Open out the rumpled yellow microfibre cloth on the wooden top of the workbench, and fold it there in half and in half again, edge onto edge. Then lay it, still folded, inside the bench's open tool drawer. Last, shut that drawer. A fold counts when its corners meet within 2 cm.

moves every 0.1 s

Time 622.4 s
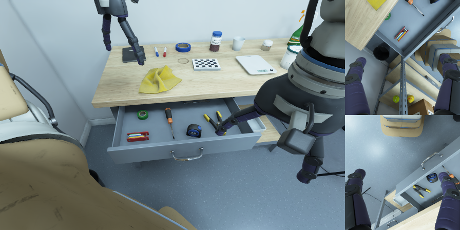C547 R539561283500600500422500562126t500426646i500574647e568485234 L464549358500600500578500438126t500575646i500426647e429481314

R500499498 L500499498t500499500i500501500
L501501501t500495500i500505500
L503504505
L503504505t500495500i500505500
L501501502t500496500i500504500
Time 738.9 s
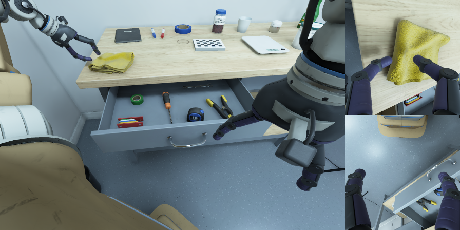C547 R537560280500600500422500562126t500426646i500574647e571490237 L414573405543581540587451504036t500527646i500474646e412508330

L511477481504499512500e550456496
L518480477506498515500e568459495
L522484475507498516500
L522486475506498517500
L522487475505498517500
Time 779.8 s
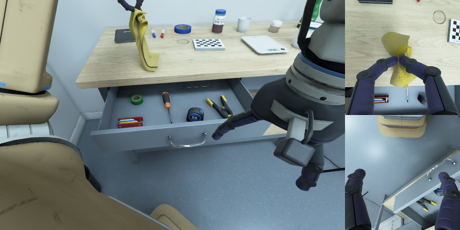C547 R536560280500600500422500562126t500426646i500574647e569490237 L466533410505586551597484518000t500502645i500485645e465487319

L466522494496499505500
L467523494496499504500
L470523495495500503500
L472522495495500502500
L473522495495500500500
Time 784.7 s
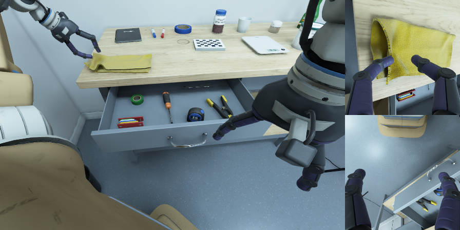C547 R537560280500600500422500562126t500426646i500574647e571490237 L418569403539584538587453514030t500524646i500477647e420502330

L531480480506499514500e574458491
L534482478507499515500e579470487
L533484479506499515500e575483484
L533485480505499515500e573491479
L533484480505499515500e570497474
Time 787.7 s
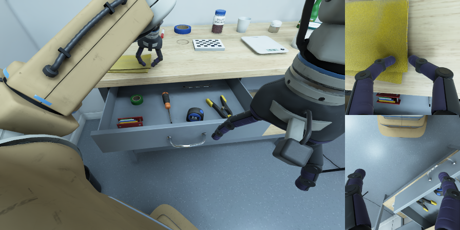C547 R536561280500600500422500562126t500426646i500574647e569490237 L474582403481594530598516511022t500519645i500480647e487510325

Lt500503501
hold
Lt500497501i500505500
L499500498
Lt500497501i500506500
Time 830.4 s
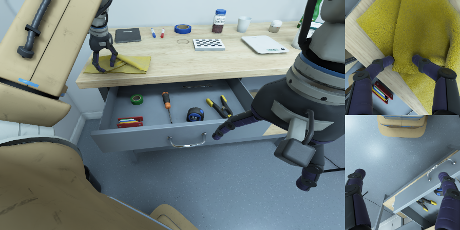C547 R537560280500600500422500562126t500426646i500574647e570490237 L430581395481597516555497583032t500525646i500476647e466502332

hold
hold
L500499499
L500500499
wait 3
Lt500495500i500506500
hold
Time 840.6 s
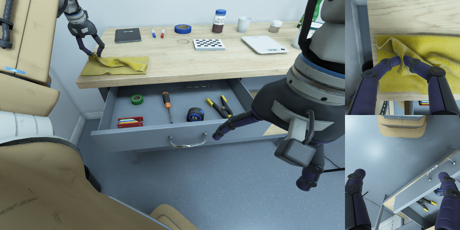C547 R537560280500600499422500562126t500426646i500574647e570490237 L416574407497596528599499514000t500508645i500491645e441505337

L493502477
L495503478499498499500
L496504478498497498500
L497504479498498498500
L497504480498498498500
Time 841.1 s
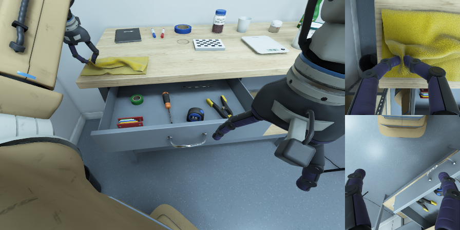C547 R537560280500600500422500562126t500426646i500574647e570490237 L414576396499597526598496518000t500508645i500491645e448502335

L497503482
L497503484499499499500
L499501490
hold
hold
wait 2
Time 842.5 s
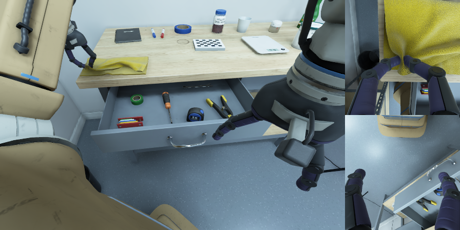C547 R537560280500600500422500562126t500426646i500574647e570490237 L412578391500597524598495519000t500508645i500491645e449501335

L498504497500499500500
L498505496
L498505496
hold
hold
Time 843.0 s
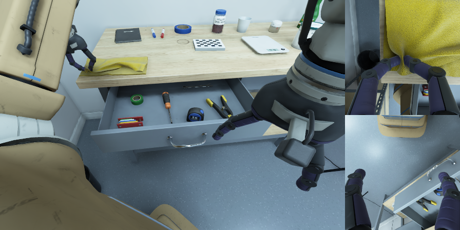C547 R537560280500600500422500562126t500426646i500574647e570490237 L411581391500597524598495520001t500508645i500491645e450503336

hold
Lt500479488i500531481
Lt500494495i500514492
Lt500511500i500492500
Lt500517501i500484501
Lt500517502i500481502
Lt500510501i500488501
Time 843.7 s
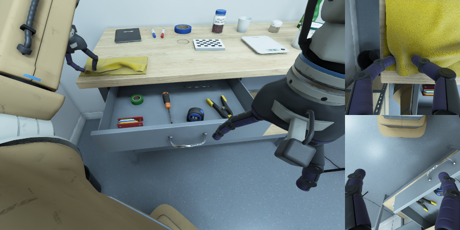C547 R537560280500600500422500562126t500426646i500574647e570490237 L411581391500597524598495520032t500525646i500476646e450503336

Lt500502500i500496500
hold
L500492499i500501500
L500480499e492488493
L508473498501501500500e498481488
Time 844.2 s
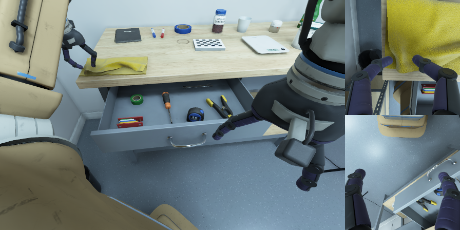C547 R537560280500600500422500562126t500426646i500574647e570490237 L412576391500597524598495520034t500526646i500475646e449500334

L521472499503502501500
L533475500505503502500
L540479501507504502500
L542481502507505502500
L543481502507505502500
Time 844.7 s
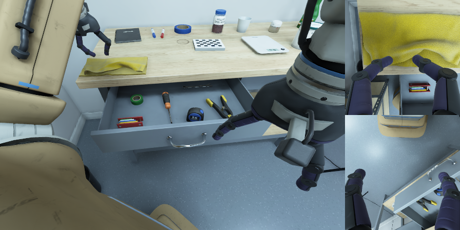C547 R537561280500600499422500562126t500426646i500574647e570490237 L429565392499594534599496513034t500526646i500475646e464493326

L543482501507505502500
L543481501507505502500
L539483501506504502500
L532486501505503502500
L522490500504503501500
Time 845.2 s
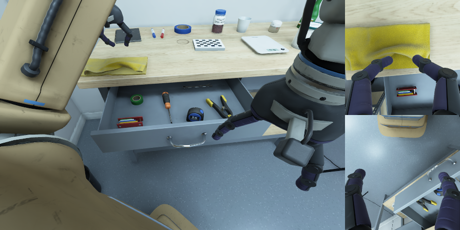C547 R536560280500600500422500562126t500426646i500574647e569490237 L451556394498589546600500505034t500526646i500475646e481493316

L510494499
hold
hold
hold
L508506500498499501500t500497499i500503499
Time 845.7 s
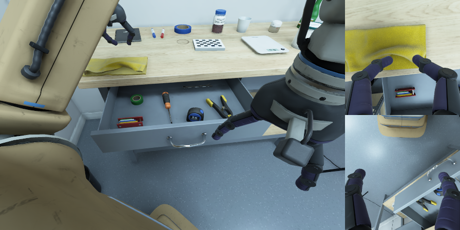C547 R536560280500600500422500562126t500426646i500574647e569490237 L453555394499589546600500504034t500526646i500475646e482493315

L517514502495499502500t500489497i500516496e505509504
L523520504493500504500t500497499i500505499e506512507
L525523504493500504500t500488496i500517494
L524522504493499503500t500503502i500495502
L522520503494499503500
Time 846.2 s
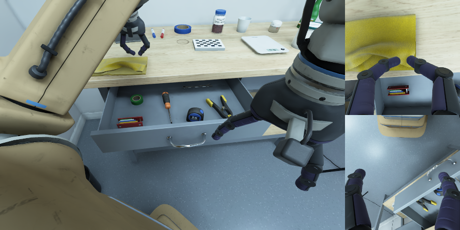C547 R536561280500600500422500562126t500426646i500574647e569490237 L465568397492594534600507505014t500517644i500486644e485499319

L517515502495500502500i500490504
L511509500497500501500
L505503499
hold
L501498498
hold
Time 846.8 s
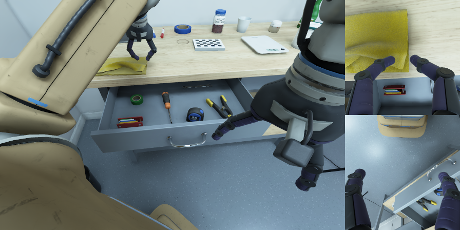C547 R536560280500600500422500562126t500426646i500574647e569490237 L469572397490595530600509505026t500521646i500479647e486503321

hold
hold
L501499500499501504500
L502500501497501508500
L504502502496500512500
L505502502496500514500
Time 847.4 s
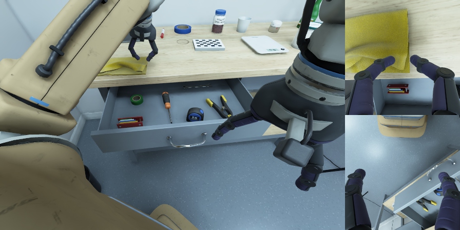C547 R536561280500600500422500562126t500426646i500574647e569490237 L470572398483595528599517504026t500521646i500479647e486505323

L506502502495501515500
L505503502495501515500
L504504502496501513500
L504505501497500511500
L502507499498500507500
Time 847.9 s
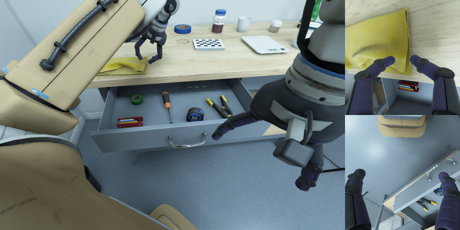C547 R536561280500600500422500562126t500426646i500574647e569490237 L472575400457588519590544500026t500521646i500479647e482513330

L499508498
L497508497500501501500
L495506497
L493503497
L492500497
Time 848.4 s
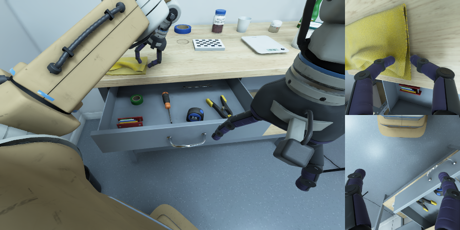C547 R536560280500600500422500562126t500426646i500574647e569490237 L470579400455587519589546499026t500521646i500479647e484516330

L492498496
L492498496
hold
L498499498
hold
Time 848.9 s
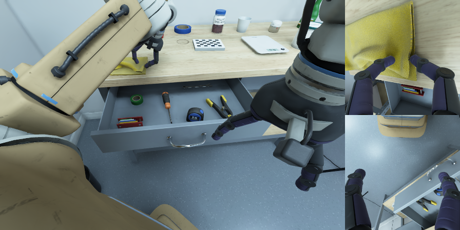C547 R536561280500600500422500562126t500426646i500574647e569490237 L467580400455587519589546499026t500521646i500479647e485515329

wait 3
L499498497
L499499497
L499499497
hold
hold
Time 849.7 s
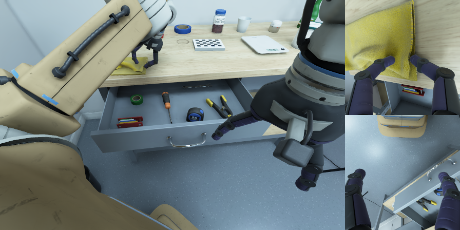C547 R536561280500600500422500562126t500426646i500574647e569490237 L467580399455587519589546499026t500521646i500479647e485516329

L499499497501500497500
L499499497502500493500
L498499497502500490500
L497499497502500488500
L497500497503500486500
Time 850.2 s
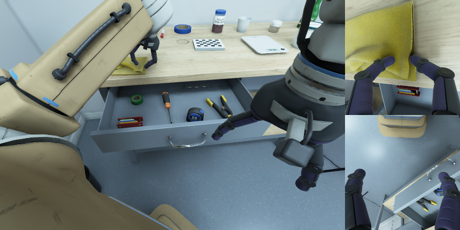C547 R536561280500600500422500562126t500426646i500574647e569490237 L467580399465591521593536500026t500521646i500479647e486513327

L497500498503500485500
L497500498503500485500
L497499498503500486500
L498499497503500488500
L498500497502500491500
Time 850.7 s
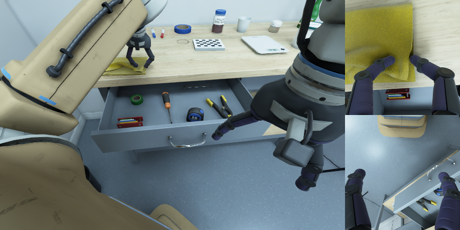C547 R536561280500600500422500562126t500426646i500574647e569490237 L466581399492596526600508501026t500521646i500479647e484509327

L499499498501500493500
L499499498501500495500
hold
hold
hold
hold
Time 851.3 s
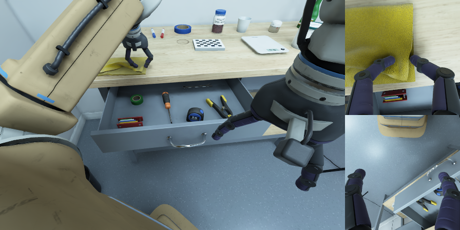C547 R536561280500600500422500562126t500426646i500574647e569490237 L466581399499596528600501501026t500521646i500479646e482508327

hold
L501499499
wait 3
Lt500495500i500505500
hold
L500499499t500495500
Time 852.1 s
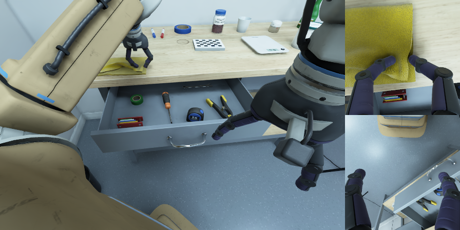C547 R536561280500600500422500562126t500426646i500574647e569490237 L466582399499596528600501501020t500518646i500481647e482508327

Lt500495500i500505500
Lt500495500i500505500
L500499498t500495500i500505500
Lt500495500i500505500
Lt500495500i500506500
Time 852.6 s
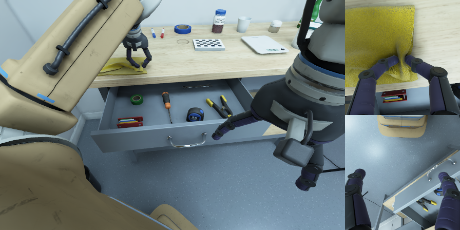C547 R536561280500600500422500562126t500426646i500574647e569490237 L466582399499596528600501501009t500511646i500486647e482508328

Lt500494500
Lt500494499i500507499
Lt500493499i500502499
Lt500497498i500505498
Lt500488494i500519492
Lt500479488i500533483
Lt500473483i500540474
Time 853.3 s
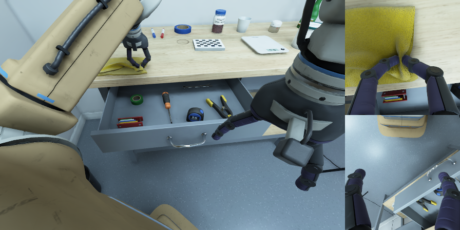C547 R536561280500600500422500562126t500426646i500574647e569490237 L466581399499596528600501501001t500506646i500488647e482508328

hold
Lt500474484
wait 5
L501492498
L502487499
L503485499
L502487498
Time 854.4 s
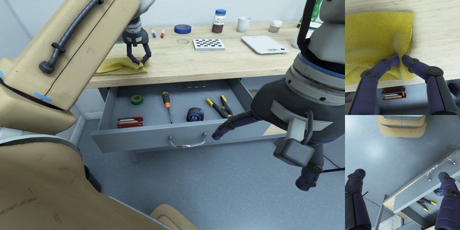C547 R536561280500600500422500562126t500426646i500574647e569490237 L467577399499596528600501501001t500506646i500488647e481506327

L501492498
hold
hold
hold
hold
Li500538475
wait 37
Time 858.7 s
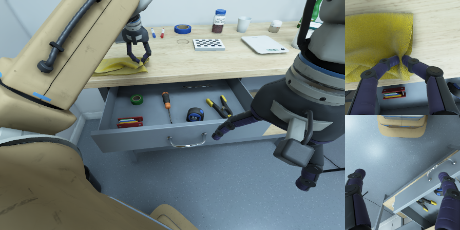C547 R536561280500600500422500562126t500426646i500574647e569490237 L467576399499596528600501501001t500506646i500488647e481505327

L501494498
L502491499
L502493499
hold
hold
L500498498
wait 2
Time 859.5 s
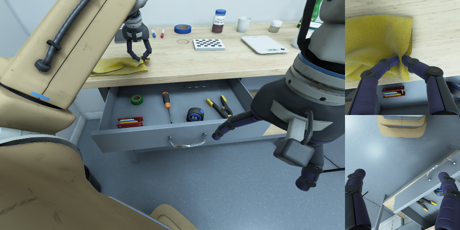C547 R536561280500600500422500562126t500426646i500574647e569490237 L468574399499596528600501501001t500506646i500488647e480504326

Lt500488493i500523489
Lt500506500i500501500
hold
hold
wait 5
Lt500491497i500509496
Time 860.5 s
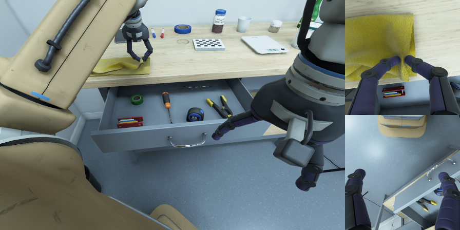C547 R536561280500600500422500562126t500426646i500574647e569490237 L468574399499596528600501501006t500512646i500489647e480504326

hold
Lt500493498
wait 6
Lt500492496i500513494
L501498498t500483491i500526486
L502494497502499500500t500475485i500536476
L504489497505498500500
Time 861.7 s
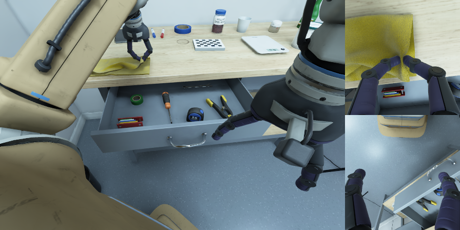C547 R536561280500600500422500562126t500426646i500574647e569490237 L468573399499596529600501502001t500508645i500491646e481504325

L506486497506498500500
L505486497506498500500t500476486
L504489497504499500500
L503492498503499500500
hold
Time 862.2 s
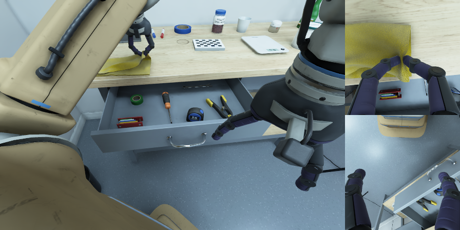C547 R536561280500600500422500562126t500426646i500574647e569490237 L470568399498593537600500505001t500508645i500491646e486502320

hold
L500498498
hold
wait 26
L501500497500497499500
L502501496499493498500
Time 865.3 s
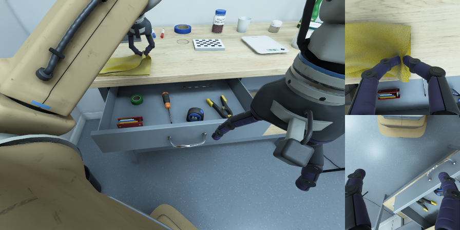C547 R536561280500600500422500562126t500426646i500574647e569490237 L471568399498593537600499508001t500508645i500491646e486502320

L502502496497490497500
L502503496497488496500
L502504495497486496500
L502503495497486496500
L503503495497489496500
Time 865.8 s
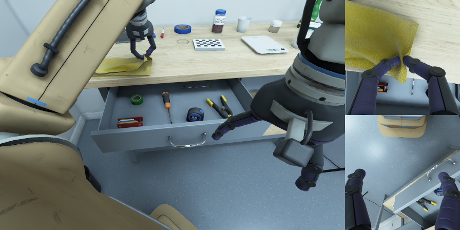C547 R536561280500600500422500562126t500426646i500574647e569490237 L472571397497595530595493531000t500507645i500491646e485502321

L502502496497491497500
L501501497498493498500i500535477
L501500497499495499500
hold
hold
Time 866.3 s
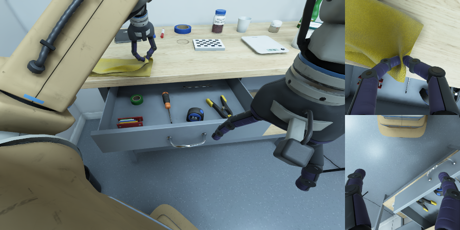C547 R536561280500600500422500562126t500426646i500574647e569490237 L472572396497596527591492540000t500507645i500491646e483502322

hold
hold
L499500499499503500500
L499503499499507501500
L499506499498511502500
L500507499497513502500
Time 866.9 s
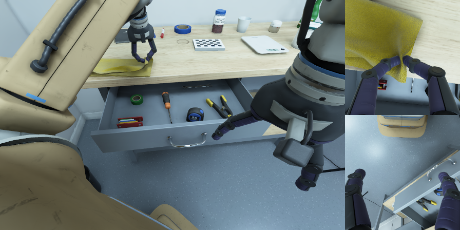C547 R536561280500600500422500562126t500426646i500574647e569490237 L472574396498597525596495529000t500507645i500491646e483503324

L499507500497514502500
L499507500498514502500
L500506499498512502500
L500504499498509502500
L499502499499507501500
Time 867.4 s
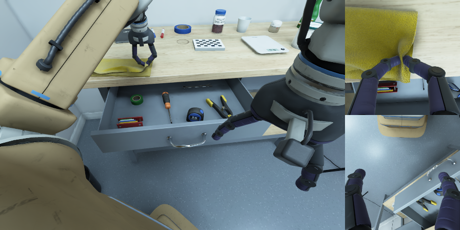C547 R536561280500600500422500562126t500426646i500574647e569490237 L472578397499598521600499507000t500507645i500491646e480506328

L499501498500505500500
L500499498500502500500
hold
hold
hold
hold
L500499498
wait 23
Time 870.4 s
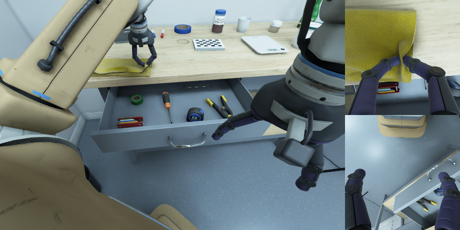C547 R536561280500600500422500562126t500426646i500574647e569490237 L472579397500598521600499505000t500507645i500491646e480507328

L500498495500501501500e500498499
L501499492500503501500e502495496
L501499491500503500500
L500499492500502500500
L500499494
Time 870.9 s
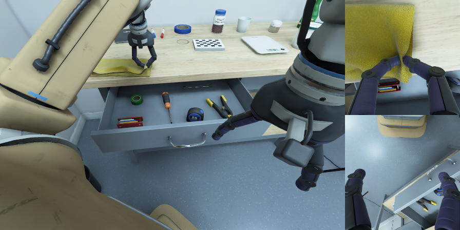C547 R536561280500600500422500562126t500426646i500574647e569490237 L472579394500598521600500501000t500507645i500491646e482505326

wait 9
Lt500477486
Lt500486492i500524486
Lt500504499i500503497
Lt500517501i500486501
Lt500518501i500483501
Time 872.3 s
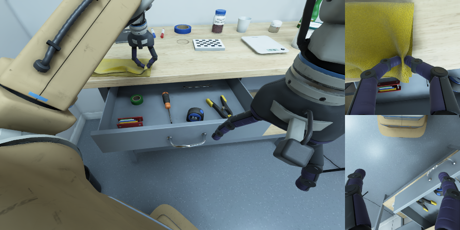C547 R536561280500600500422500562126t500426646i500574647e569490237 L472579394500598521600500501007t500513645i500489645e482505325

Lt500515501i500483501
Lt500505500i500492500
Li500498500
L500497499t500499500
L500487498
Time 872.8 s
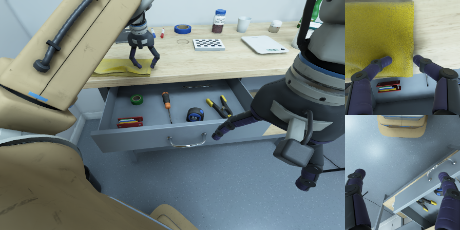C547 R536561280500600500422500562126t500426646i500574647e569490237 L472579394500598521600500501036t500526646i500474646e482505325

L499477497
L491473495503500500500
L481473492505500500500
L472476489506500500500e501486487
L466478487508500501500
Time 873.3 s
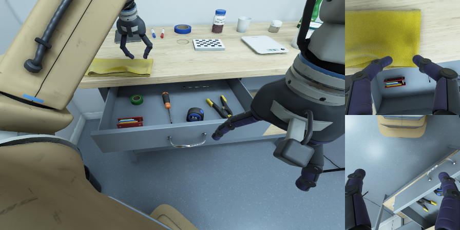C547 R536561280500600500422500562126t500426646i500574647e569490237 L465567392500596527600500501035t500526646i500474646e481497320

L463479486509499501500
L464480486508499501500
L464480486508499501500
L466480487508499501500
L471483489507499501500
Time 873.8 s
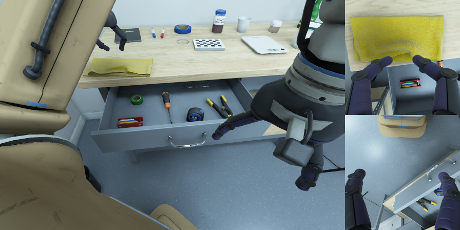C547 R536561280500600500422500562126t500426646i500574647e569490237 L447557386499591541600500502035t500526646i500474646e481492315

L477487491505499500500
L487492494
L495496497501500501500
hold
hold
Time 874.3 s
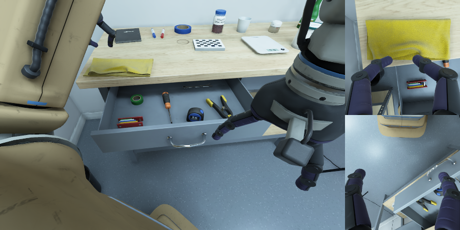C547 R537561280500600500422500562126t500426646i500574647e570490237 L438553384498588547600501502035t500526646i500474646e479490314

L492504504498500500500
L483511510495501499500t500494499i500510498
L476516515493501499500t500498500i500503500
L472519517493501500500t500491497i500513496e463507526
L469522519493501500500t500501501i500497501
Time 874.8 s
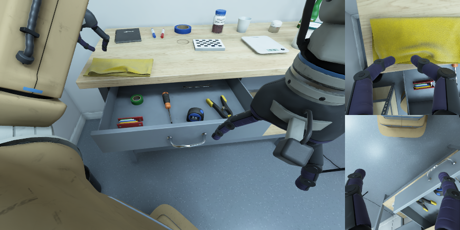C547 R537561280500600500422500562126t500426646i500574647e570490237 L429560390500593538600500501024t500522645i500481645e466492324

L469522519493501500500
L474526516494501500500
L480529511496501500500
L489528506498500500500
L495525502
